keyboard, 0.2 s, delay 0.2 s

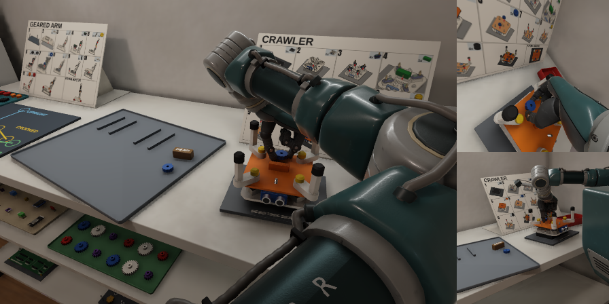R 107 298 475, 1 100 2, 99 -1 14, 10, tips 14 29 124, 15 64 125, 7 45 63, -10 42 57, -22 41 51. Camera 377, -1 53 85, 100 1 0

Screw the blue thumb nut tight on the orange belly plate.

> x10
